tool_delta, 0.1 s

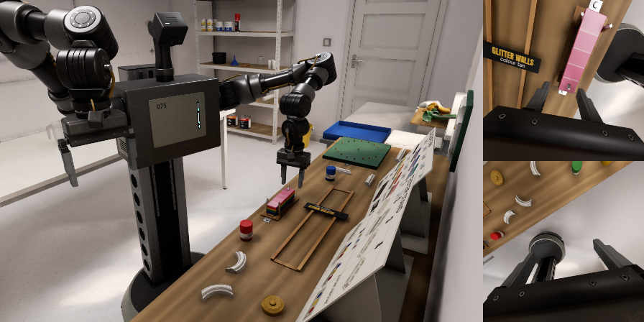R -286 288 611, 0 100 0, -77 0 -63, 110. L 183 543 1054, 0 100 0, -88 0 47, 52. Base. Camera 622, 0 40 92, 100 0 0

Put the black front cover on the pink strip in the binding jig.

R501500500 L505456497500500463500 B500500500
